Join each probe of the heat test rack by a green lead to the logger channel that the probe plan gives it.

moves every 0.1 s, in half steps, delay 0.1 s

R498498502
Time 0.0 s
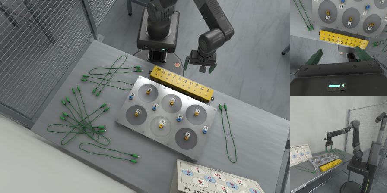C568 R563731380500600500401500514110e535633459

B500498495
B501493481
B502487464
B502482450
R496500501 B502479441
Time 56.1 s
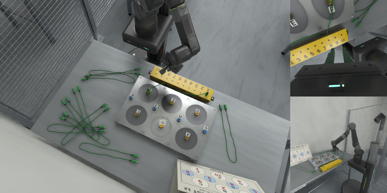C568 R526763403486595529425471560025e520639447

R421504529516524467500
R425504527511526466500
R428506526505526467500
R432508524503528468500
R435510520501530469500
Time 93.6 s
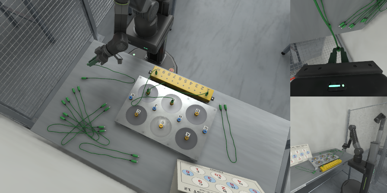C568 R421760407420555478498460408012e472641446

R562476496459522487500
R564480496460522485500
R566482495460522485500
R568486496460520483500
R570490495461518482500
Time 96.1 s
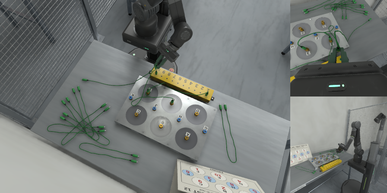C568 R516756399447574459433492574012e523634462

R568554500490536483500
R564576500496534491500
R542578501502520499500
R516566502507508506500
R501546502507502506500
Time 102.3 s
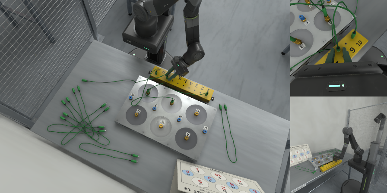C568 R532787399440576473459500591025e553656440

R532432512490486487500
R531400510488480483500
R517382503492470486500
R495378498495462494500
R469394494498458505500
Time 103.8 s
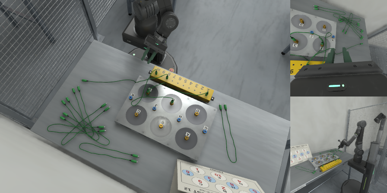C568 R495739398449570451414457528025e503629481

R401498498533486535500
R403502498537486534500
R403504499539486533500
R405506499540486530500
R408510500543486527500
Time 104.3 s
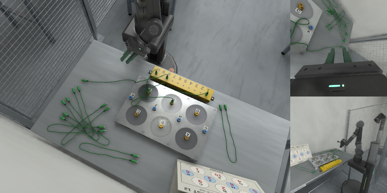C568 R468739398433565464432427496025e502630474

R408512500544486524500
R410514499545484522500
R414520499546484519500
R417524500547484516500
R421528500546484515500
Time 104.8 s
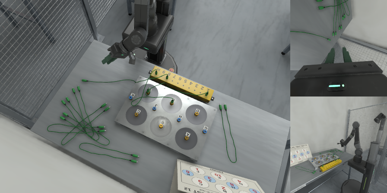C568 R443743398424562480452425454025e496632460

R426532500547482512500
R432538500548480509500
R438544499546480506500
R445552500545480504500
R451562502545478502500
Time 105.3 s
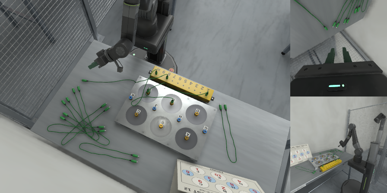C568 R423752398420560494469451418025e485639444

R457576502546480499500
R461596502547482497500
R472598501539484494500
R486584504525490493500
R498562505514496496500
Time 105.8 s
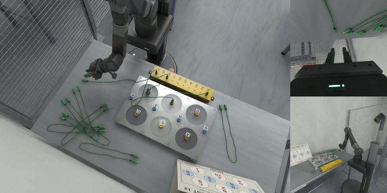C568 R412775398422562506486492401025e470654424

R502542504507500497500
R501526502
R501514502502500499500
R501506502
hold
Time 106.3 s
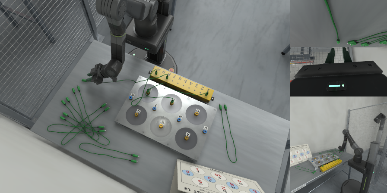C568 R411787398424564510487500401025e465662417

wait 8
R503498501
hold
hold
hold
R491506504
R478514505499502498500
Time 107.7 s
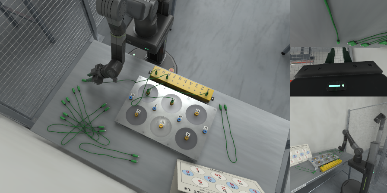C568 R411787398424564510487500401025e465663416

R465528505499504498500
R461536506
R472532506500502500500
R488522503
R498512501
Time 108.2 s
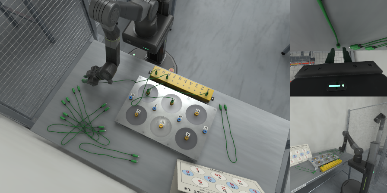C568 R403795399425565512485500401025e456670414

R501508502
R501504502
R501502502500500500475
hold
hold
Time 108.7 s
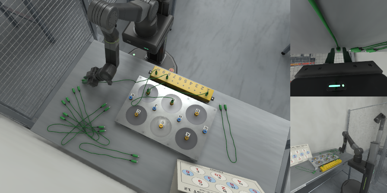C568 R403797399425565512485500401025e455671413

hold
hold
R500498500
R500496500
R503492501
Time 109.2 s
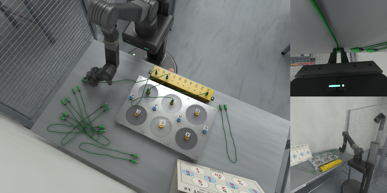C568 R403797399425565512485500401012e456671413

R505486502
R509474500
R513462501
R513460501
R511466500
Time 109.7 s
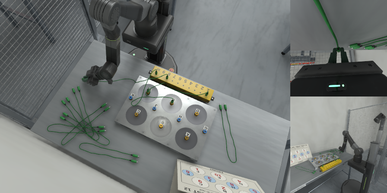C568 R404792399425565511485500401012e459667416

R506480499
hold
R501498502
hold
R503494501
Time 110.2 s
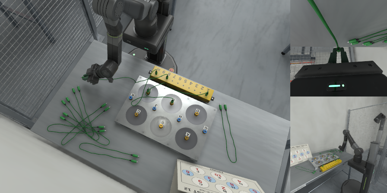C568 R406787399425565512485500401012e462663418

R513468499496498502500
R528438499494494505500
R551410497492490506500
R569394493489488505500
R581390490489488505500
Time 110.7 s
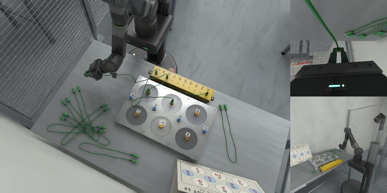C568 R414771398422563504491494401012e470653425

R585394490490488502500
R588396491489488500500
R591398492486490498500
R593400492484490494500
R594402489484488489500
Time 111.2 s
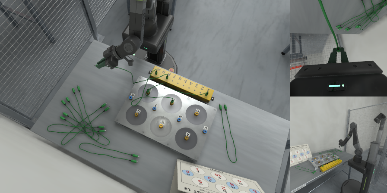C568 R439742395422562487502482402012e493635452

R597402487482488484500
R599404486479486479500
R601406486480484474500
R604408487481482471500
R609410484483478468500
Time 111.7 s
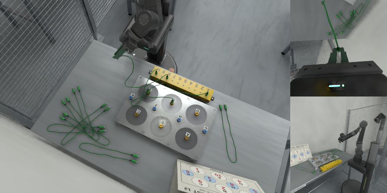C568 R466716391438570465510463408012e499629487

R612412485487476466500
R615414484489474465500
R620418484493472464500
R623424482497470464500
R627430480500468465500
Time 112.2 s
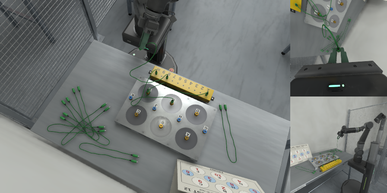C568 R501690387476580445518448416012e491630506

R632444472505466467500
R631464459511468471500
R617498433519474474500
R592532413525482478500
R563564402528488479500
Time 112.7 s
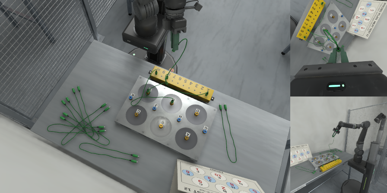C568 R531684376509588453526452416012e496629494

R539584401530492478500
R523598409530494478500
R515606417529494476500
R513612426528494474500
R513614435526494471500
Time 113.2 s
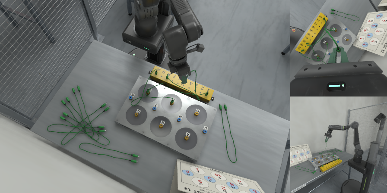C568 R541709351531593480525472407012e510634457

R512616444524494470500
R510618449522494471500
R510622454520494471500
R509626461519496474500
R506628473520500480500
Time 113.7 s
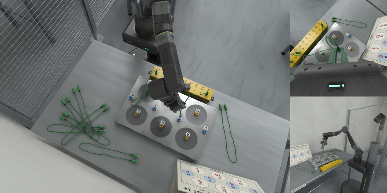C568 R544743336556583503525486404012e511651422

R504626485518500487500
R501606493515500493500
R500580500510500498500
R499552503506500499500
R499534503504500500500
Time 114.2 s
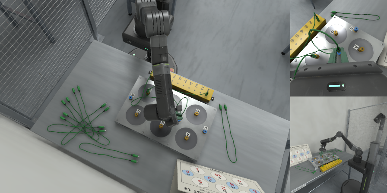C568 R545772332563576515525498403012e510672402

R497518503
R499508503
R499504503
hold
hold
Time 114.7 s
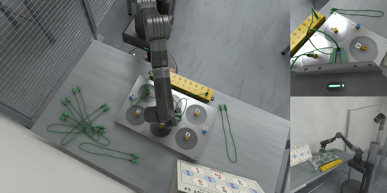C568 R545776332563576516525500403012e511676399

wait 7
R497496503
hold
R499498503
hold
hold
R499504503502500499500
R499510503
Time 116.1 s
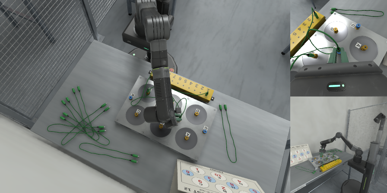C568 R545777332563576516525500403012e511676399

R499510503
R499506503
R499506503
R501508502
R501512502
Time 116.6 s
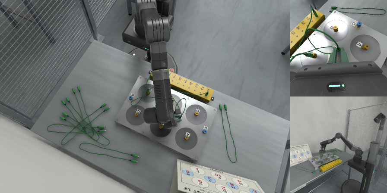C568 R545779332563576517525501403012e511678398

R499516503
R499518503
R499522503
R499522503
R499512503
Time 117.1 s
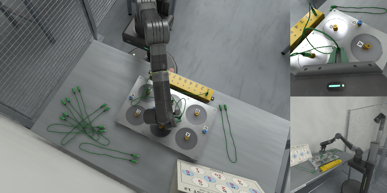C568 R545782332564575517525500403012e511680397

R499504503500502504500
R499496503
hold
hold
R497494503
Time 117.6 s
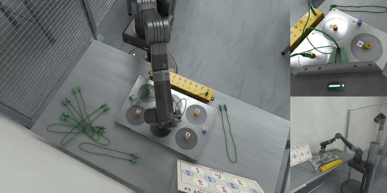C568 R545782332563576516524501403012e511679397

R497498503
R497504503
R497508503
R497512503
hold
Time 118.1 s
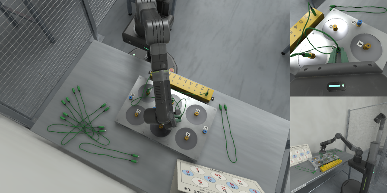C568 R545782332564576516524500403012e511679397

hold
R499510503
R499504503
R497500503
hold
hold
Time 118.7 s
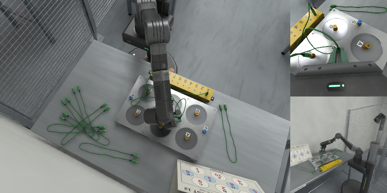C568 R545782332563576516524501403012e511679397

R497500503500500500513
hold
hold
hold
hold
hold
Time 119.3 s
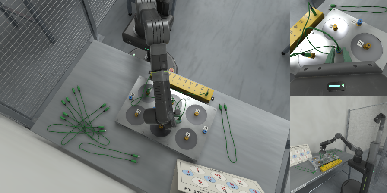C568 R545782332563576516524501403025e511679397

R491486500498500501492
R475464494496504500500
R451442489489508500500
R429426483486510504500
R410432479483508510500
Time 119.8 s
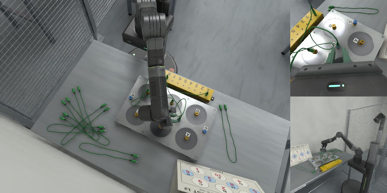C568 R537773330563577509520496402017e507674400

R392454474481506515500
R381474474479504522500
R375484475475500528500
R375488475475496533500
R374492473478494534500
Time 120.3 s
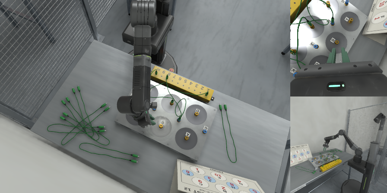C568 R506763323547588491519480404017e497665407

R372494474481494535500
R370496475481494537500
R372498474481492537500
R372498474483490536500
R372498474486490537500
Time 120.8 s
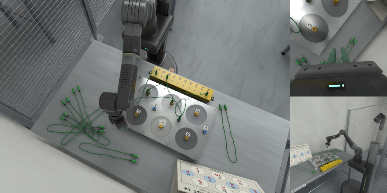C568 R467762315514596475536472411017e487665408

R373500476488490538500
R373502476488488538500
R372504474490488537500
R373506476493486538500
R373508476493486538500
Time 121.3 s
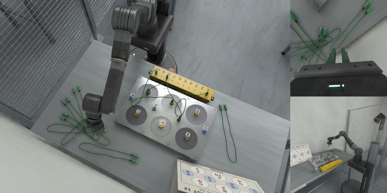C568 R431763308484593467555480419017e477672404

R375512475495486537500
R375518475497488537500
R380528477497490532500
R387542478497494528500
R409554484497498519500
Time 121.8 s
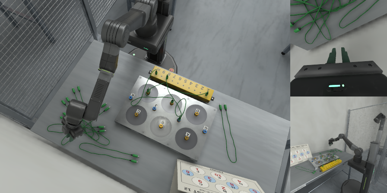C568 R400768302463585462566496425017e468684399

R441558491500500509500
R472550495
R488538499
R498524501500502500500
R501512502
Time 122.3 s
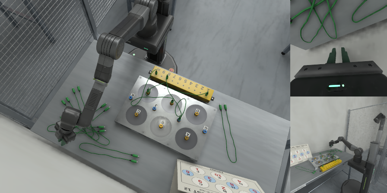C568 R388782300458582463566500425017e460700394

R501506502
R501502502
hold
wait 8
R503498501
hold
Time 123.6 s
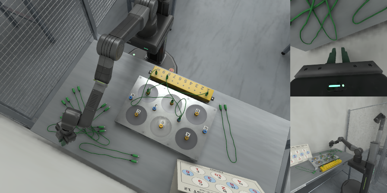C568 R388783300458583463565500424017e460701394

hold
hold
R500512504
R499528507
R497548508500502500500
R498558505
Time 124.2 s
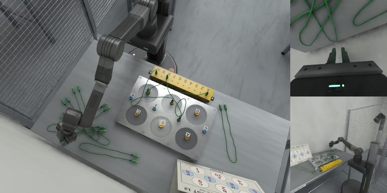C568 R389786300458583463565500424017e460702393

R500548504
R502526504
R502514504
R501508502
R501504502
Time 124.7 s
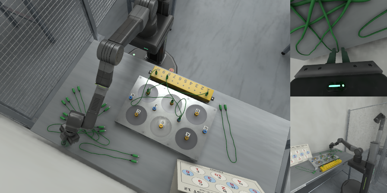C568 R388797301457583463565500424017e459708392

R501502502500500500483
hold
hold
hold
hold
